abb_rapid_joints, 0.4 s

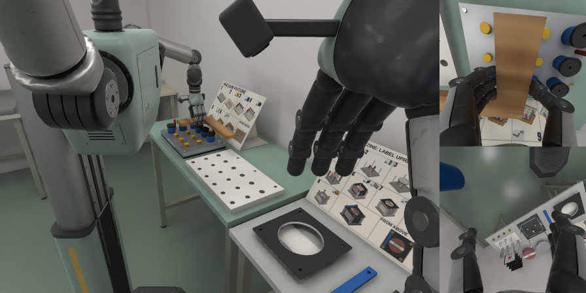R joints -4 144 -3 88 -84 54 2, 402 -536 499, 0 0 -100, 0 100 0, 126, tips 0 -75 145, 23 74 147, 0 74 147, -23 74 147. L joints 73 118 -95 106 -69 2 18, 189 649 118, 0 0 -100, -50 87 0, 52, tips 0 36 145, 23 -33 146, 0 -34 147, -23 -34 147. Torso joints 849. Base. Camera 306 -680 622, 1 89 -45, 100 0 1
T_ROB_R: MoveAbsJ [-3.5,144.1,-2.5,88.2,-84.0,54.2,1.8], vmax, fine, tool0;
T_ROB_R: g_MoveTo 126.1;
T_ROB_R: Set_thumb [0.0,-75.3,145.1];
T_ROB_R: Set_index [23.0,73.6,146.7];
T_ROB_R: Set_middle [0.0,73.6,146.7];
T_ROB_R: Set_ring [-23.0,73.6,146.7];
T_ROB_L: MoveAbsJ [73.4,118.0,-94.7,106.0,-69.3,2.3,18.0], vmax, fine, tool0;
T_ROB_L: g_MoveTo 52.0;
T_ROB_L: Set_thumb [0.0,36.2,144.7];
T_ROB_L: Set_index [23.0,-33.5,146.3];
T_ROB_L: Set_middle [0.0,-33.5,146.8];
T_ROB_L: Set_ring [-23.0,-33.5,146.8];
Set_torso [849.0];
Set_base [0.0,0.0,0.0];

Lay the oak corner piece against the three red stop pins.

T_ROB_R: MoveAbsJ [-3.6,144.1,-2.5,88.1,-84.0,54.2,1.8], vmax, fine, tool0;
T_ROB_L: MoveAbsJ [69.9,121.3,-95.5,92.9,-66.5,9.4,3.0], vmax, fine, tool0;
T_ROB_L: g_MoveTo 37.5;
T_ROB_L: Set_thumb [0.0,9.4,137.1];
T_ROB_L: Set_index [23.0,-18.3,143.4];
T_ROB_L: Set_middle [0.0,-18.3,143.7];
T_ROB_L: Set_ring [-23.0,-17.2,143.2];
